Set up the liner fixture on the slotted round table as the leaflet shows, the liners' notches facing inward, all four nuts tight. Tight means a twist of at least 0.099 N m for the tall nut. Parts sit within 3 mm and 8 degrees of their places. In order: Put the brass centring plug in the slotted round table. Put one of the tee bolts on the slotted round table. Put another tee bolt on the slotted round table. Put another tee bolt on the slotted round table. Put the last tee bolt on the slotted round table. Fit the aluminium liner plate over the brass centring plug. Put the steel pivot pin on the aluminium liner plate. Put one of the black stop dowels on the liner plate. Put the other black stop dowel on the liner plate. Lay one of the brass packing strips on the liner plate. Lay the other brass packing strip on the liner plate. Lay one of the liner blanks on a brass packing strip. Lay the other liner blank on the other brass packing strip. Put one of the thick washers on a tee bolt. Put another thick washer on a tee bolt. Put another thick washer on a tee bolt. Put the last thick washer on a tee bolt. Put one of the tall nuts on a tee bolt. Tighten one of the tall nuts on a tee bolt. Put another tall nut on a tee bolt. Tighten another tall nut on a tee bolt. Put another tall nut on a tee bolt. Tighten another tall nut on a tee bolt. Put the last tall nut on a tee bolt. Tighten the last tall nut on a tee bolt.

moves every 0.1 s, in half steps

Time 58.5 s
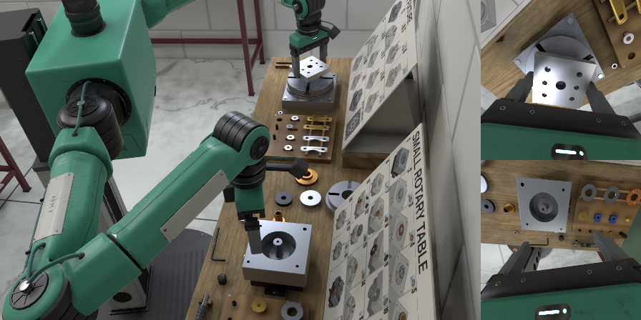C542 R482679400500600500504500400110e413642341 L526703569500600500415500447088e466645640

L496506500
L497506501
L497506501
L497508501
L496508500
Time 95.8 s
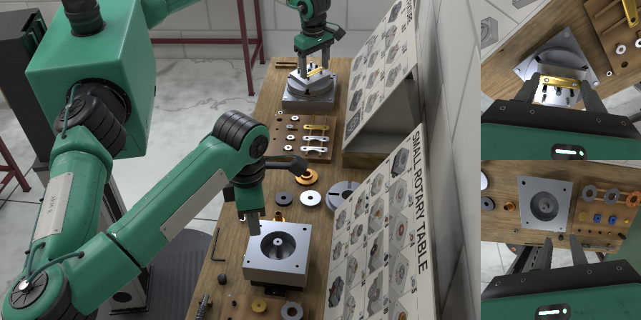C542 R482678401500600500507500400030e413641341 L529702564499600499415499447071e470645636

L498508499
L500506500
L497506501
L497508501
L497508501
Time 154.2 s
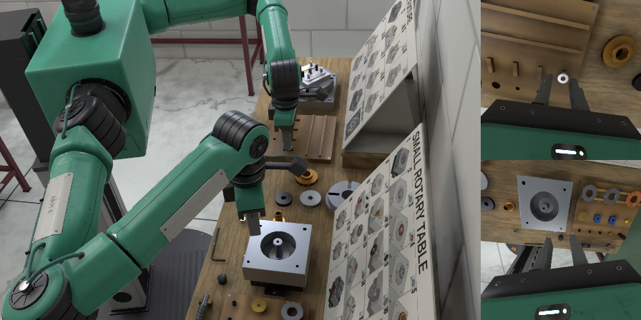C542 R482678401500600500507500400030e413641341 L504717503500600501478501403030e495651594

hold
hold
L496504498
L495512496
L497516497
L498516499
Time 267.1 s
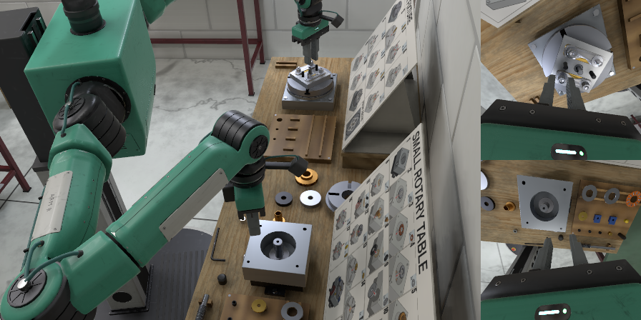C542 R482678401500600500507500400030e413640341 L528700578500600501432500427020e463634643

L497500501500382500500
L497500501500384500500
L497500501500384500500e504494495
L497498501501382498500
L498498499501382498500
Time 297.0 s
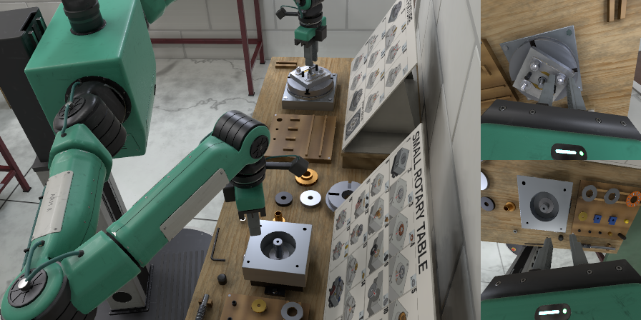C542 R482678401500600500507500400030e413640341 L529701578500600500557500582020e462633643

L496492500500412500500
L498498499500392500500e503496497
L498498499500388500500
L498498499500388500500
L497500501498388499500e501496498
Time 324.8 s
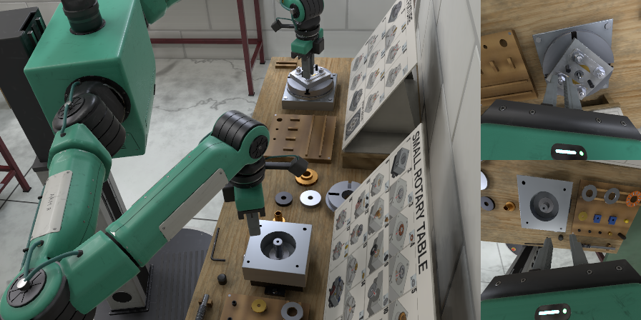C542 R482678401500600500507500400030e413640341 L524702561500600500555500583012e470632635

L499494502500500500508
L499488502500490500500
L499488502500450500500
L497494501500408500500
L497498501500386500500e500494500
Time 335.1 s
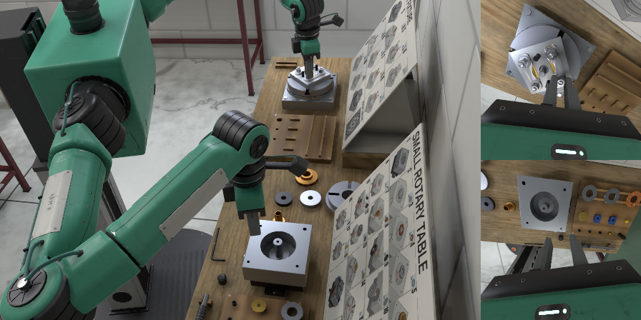C542 R482678401500600500507500400030e413640341 L525702561500600500498500400012e471626634

L497502503500620500500
L497502503500620500500e499506502
L497504503499620502500
L498504504500618500500
L498504504500620500500e502508501
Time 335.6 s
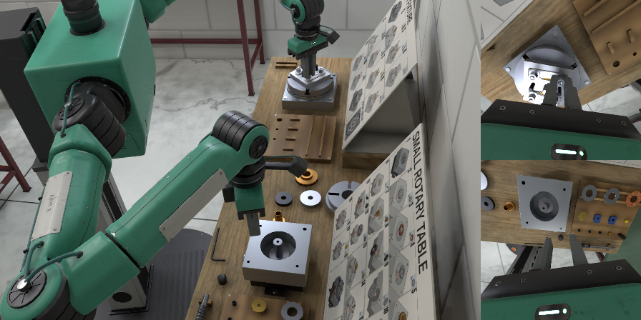C542 R482678400500600500507500400030e413640341 L525702560500600500416500446012e471628634

L498504504500620500500
L498504504500620500500
L498504504500620500500e503508497
L500504504500620500500
L500504504501620498500
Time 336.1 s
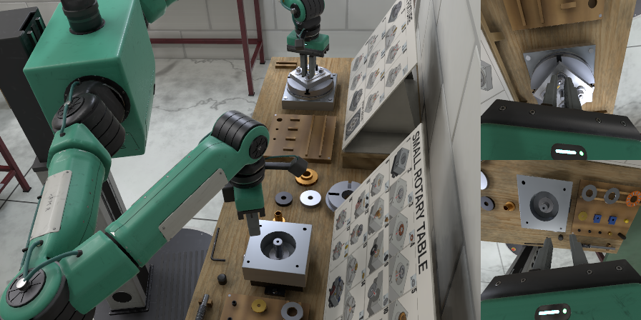C542 R482678401500600500507500400030e413640341 L524702561499600500413499550012e471629634

L500504504501620498500e499504502
L500504504501620498500
L500504504500620500500
L500504504500620500500e499504502
L500504504500620500500
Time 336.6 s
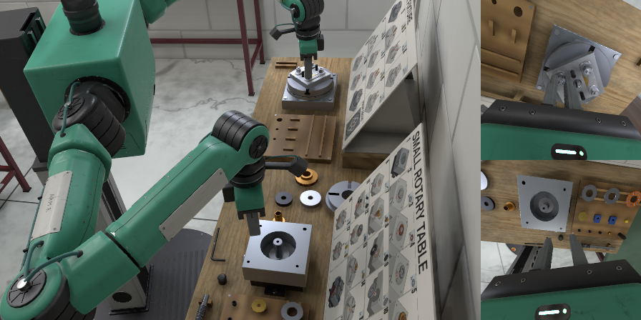C542 R482678401500600500507500400030e413640341 L524702561499600500515500599012e470631635

L501502503501612498500
L501502503501572498500
hold
hold
hold
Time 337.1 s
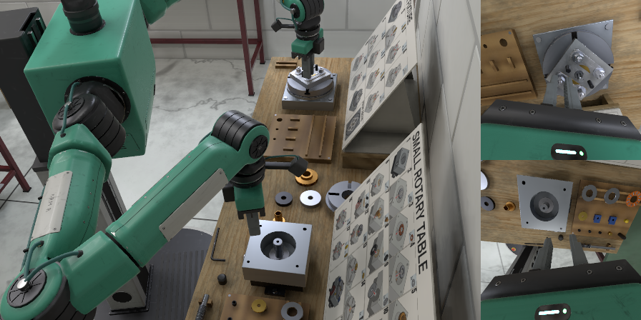C542 R482678401500600500507500400030e413640341 L524702561500600500554500584012e470632635

L499494502500502500514
L499488502500494500508
L497488501501452498500e501490498
L497494501501408498500e501490498
L497498501501388498500
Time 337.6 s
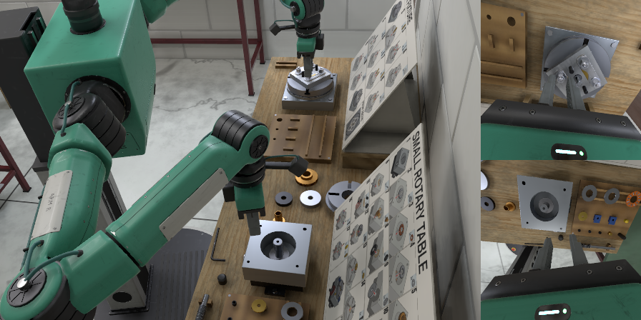C542 R482678401500600500507500400030e413640341 L525700561500600501513500599020e470630635

L497498501500384500500
L500498500498382499500e501494498
L499498502498382499500
L497498501500382500500
L495498502500382500500e501494498
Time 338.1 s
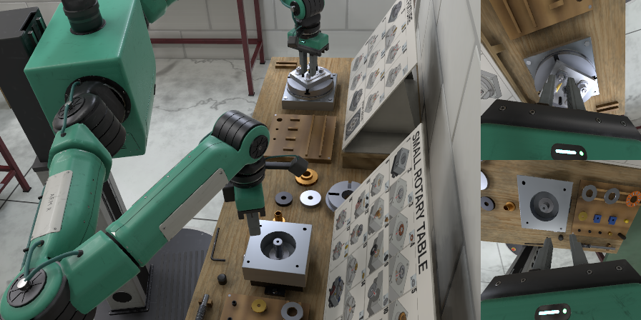C542 R482678401500600500507500400030e413640341 L525700561500600500418500557020e470629635

L497498501500382500500
L497498501500382500500
L497500501500382500500e502492496
L497498501500382500500
L498498499501384498500
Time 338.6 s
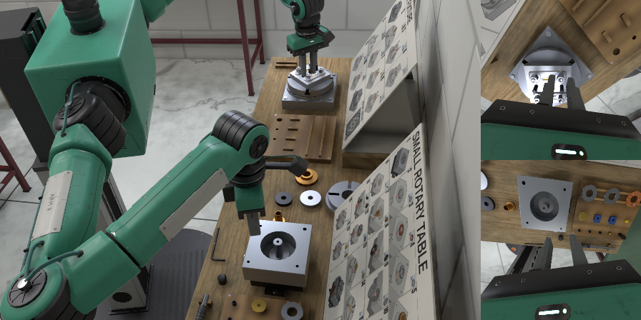C542 R482678401500600500507500400030e413640341 L524700561499600500411499454020e470627634

L499498502501382498500e501492498
L499500502500382500500
L499498502500382500500
L497500501500382500500e502492496
L497498503500382500500
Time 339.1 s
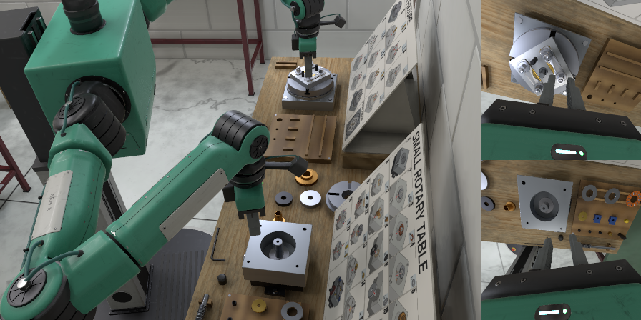C542 R482678401500600500507500400030e413640341 L525700561500600500501500400020e470625634

L498498504500382500500
L499498502500382500500e502490496
L498498499500382500500
L498498499500384500500
L497498501500382500500
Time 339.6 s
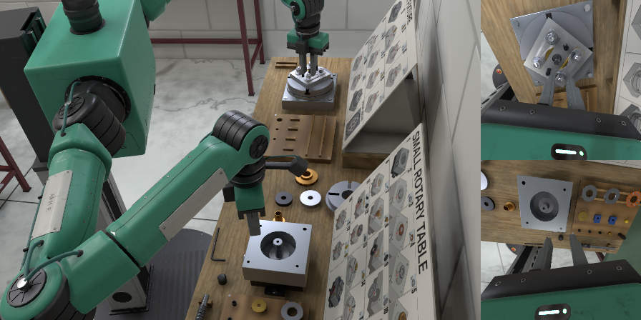C542 R482678401500600500507500400030e413640341 L525700561500600500583500445020e470623633

L497500501500390500500e502490494
L497506501500432500500
L499512502500474500480
L499512502
hold
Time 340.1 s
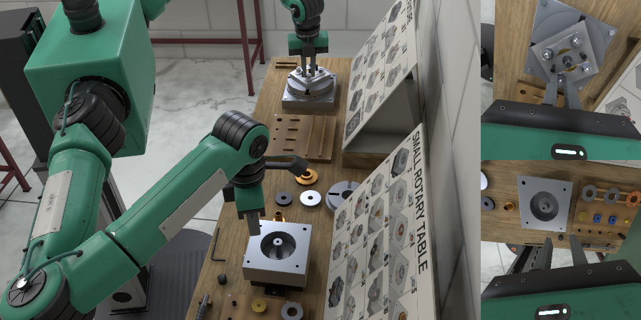C542 R482678401500600500507500400030e413640341 L525702561500600500600500495013e471622633

hold
hold
hold
L497504503500548500500
L497504503500594500500
L497502503500612500500e503508499
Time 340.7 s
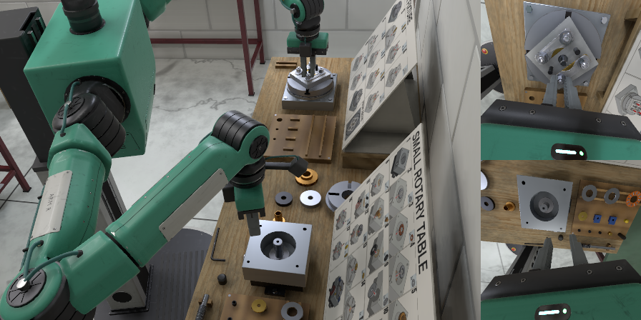C542 R482678401500600500507500400030e413640341 L525702561500600500593500462012e471623633

L497504503501614498500
L497504503501614498500
L497504503500614500500
L497504503500616500500e503508499
L497504501500616500500
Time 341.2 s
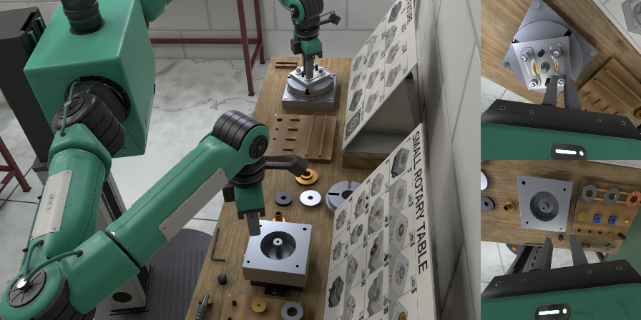C542 R482678401500600500507500400030e413640341 L524702561500600500515500401012e470625634

L497504501500616500500
L499504502500614500500
L499504502500614500500e503506497
L497504503500614500500
L497504503500616500500
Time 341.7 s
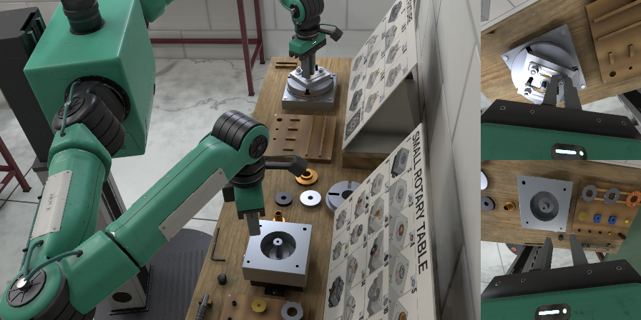C542 R482678401500600500507500400030e413640341 L524702561500600500429500430012e471627634

L497504503500616500500e503510499
L497504503500614500500
L497504503500614500500
L497504501500616500500e503506497
L497504501500616500500
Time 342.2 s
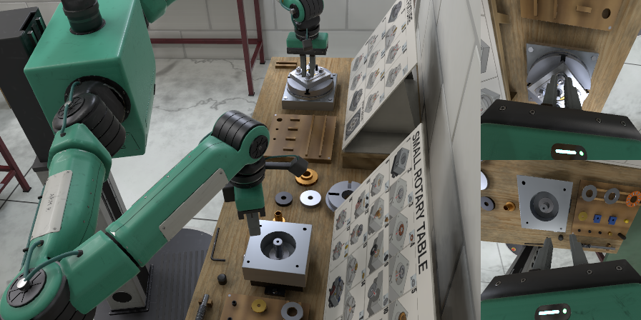C542 R482678401500600500507500400030e413640341 L524702561500600500407500537012e470628635

L497504501500614500500
L497504501500614500500e503506497
L497502501500614500500
L497502501500614500500
L497502501500616500500
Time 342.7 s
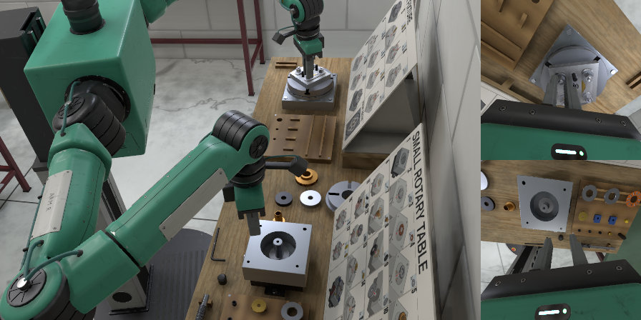C542 R482678401500600500507500400030e413640341 L524702561500600500475500597012e470630635

L497502501500616500500e503506497
L497502503500616500500
L497502503500606500500
L497502503502568501500
L497502501502528501500
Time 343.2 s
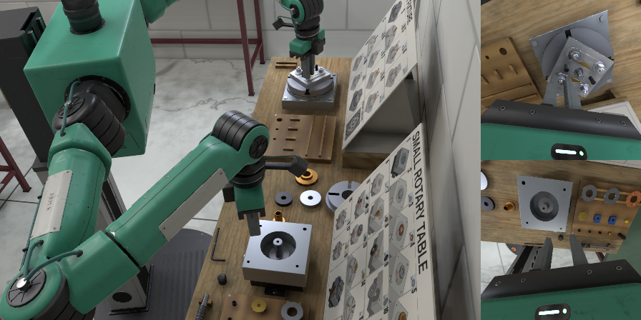C542 R482678401500600500507500400030e413640341 L524702561500600500568500573012e470631635

Le504494495
hold
hold
L497494501500502500514
L497486501500494500508
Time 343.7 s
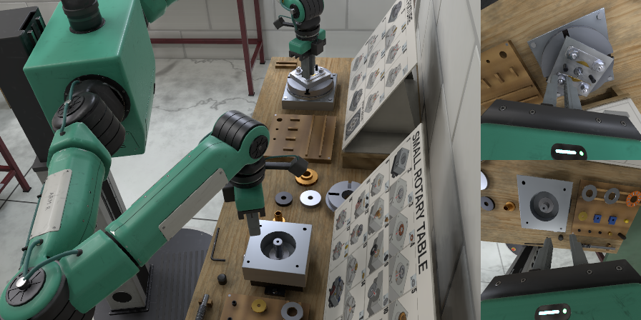C542 R482678401500600500507500400030e413640341 L524702561500600500570500571018e471630635

L497486501500456500500
L497494501500418500500
L499500502500398500500e501496498
L499500502500394500500
L499498502500394500500
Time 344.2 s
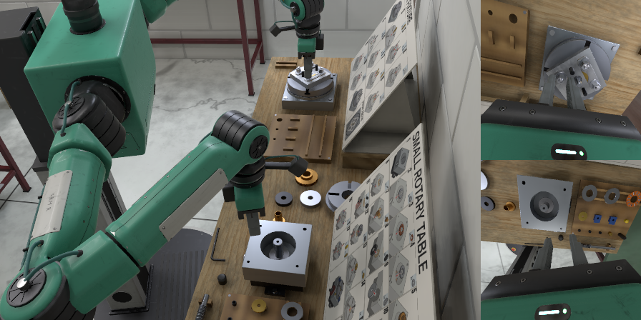C542 R482678401500600500507500400030e413640341 L524701561499600500508500600020e470629635

L497498501501394498500e501494498
L497498501501394498500
L497498501498396499500
L499498502498396499500e501494498
L497500503500394500500
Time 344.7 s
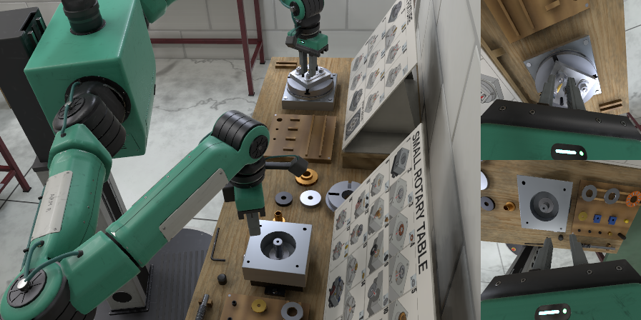C542 R482678401500600500507500400030e413640341 L524701561500600500422500562020e470628635

L497498501500392500500
L497500501500394500500e501494498
L499498502500394500500
L499498502500394500500
L497498501500394500500e502492496
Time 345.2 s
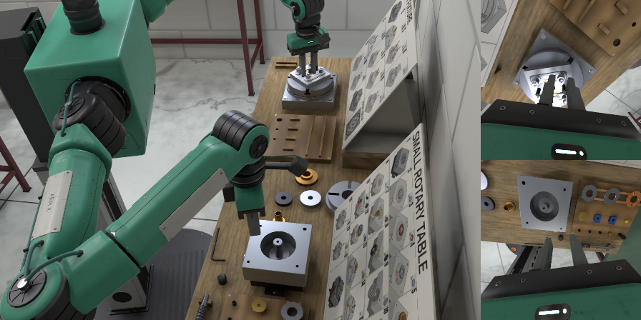C542 R482678401500600500507500400030e413640341 L525700561499600500405499469020e470626634

L497500501501402498500
L497506501501438498500
L497512501500478500480
L499510502
hold
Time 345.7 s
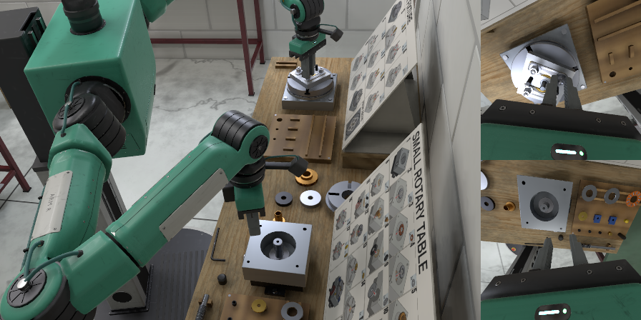C542 R482678401500600500507500400030e413640341 L524702561499600500429500429013e471626634

hold
hold
hold
L499502502498546499500
L499502502498592499500
L499502502500612500500e503504499
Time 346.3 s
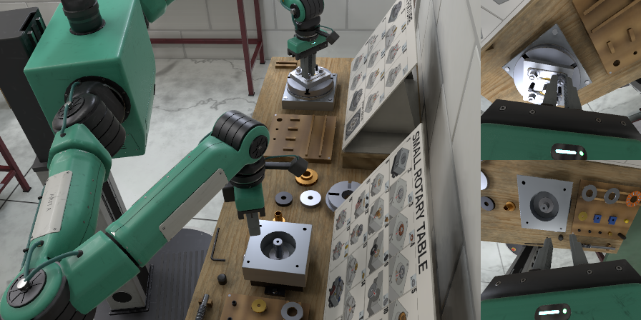C542 R482678401500600500507500400030e413640341 L524702561500600500411500455012e470627634

L499502502500610500500
L499498502500500500500
hold
hold
hold
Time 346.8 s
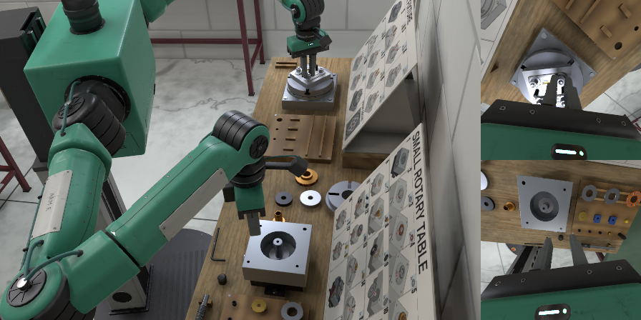C542 R482678401500600500507500400030e413640341 L524702561499600500404499474012e471627634

hold
L499498502500500500515
L499498502500500500504
hold
L497490501
L497478501500500500540
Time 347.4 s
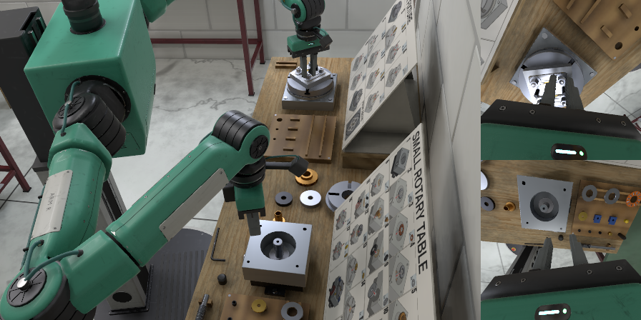C542 R482678401500600500507500400030e413640341 L525702561499600500404499474016e471627634

L498456499500500500540
L496432498501500498540
L491416501501500498527e488462502
L484406502e482456506
L478404506e479458508
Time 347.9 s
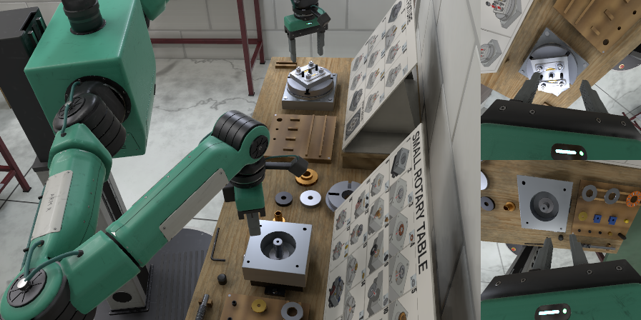C542 R482678401500600500507500400030e413640341 L523684561500600500404500474071e468619635

L475408507
L475420507
L477434508
L482452507498500499500
L487470505
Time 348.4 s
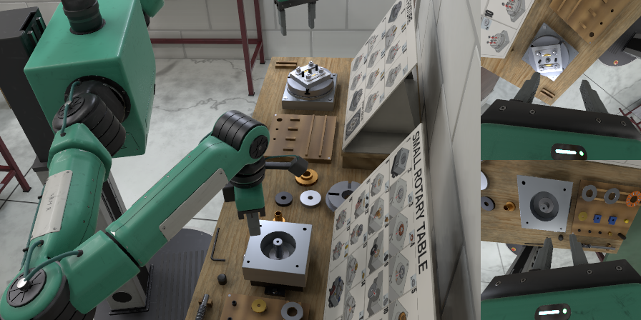C542 R482678401500600500507500400030e413640341 L518664562500600500404500474071e462612637

L494484504
L497492501
hold
hold
hold
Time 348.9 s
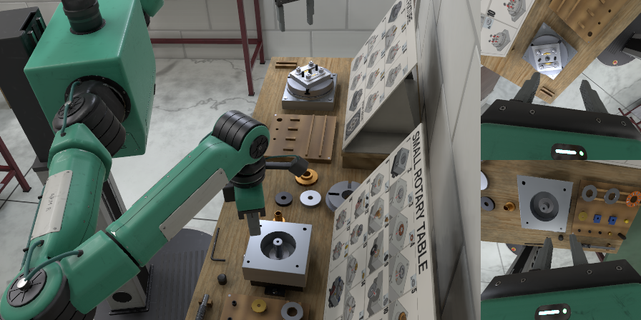C542 R482678401500600500507500400030e413640341 L517662562500600500404500474071e462611638

hold
hold
hold
hold
hold
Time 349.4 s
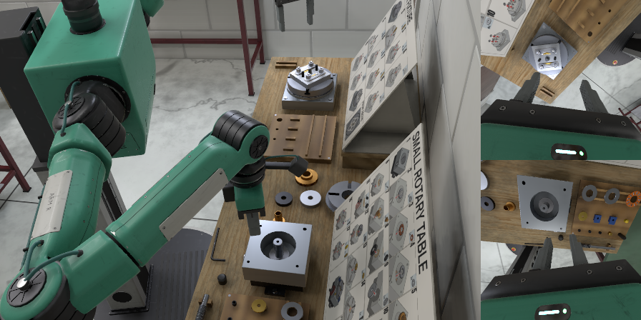C542 R482678401500600500507500400030e413640341 L517662562500600500404500474071e462611638

done
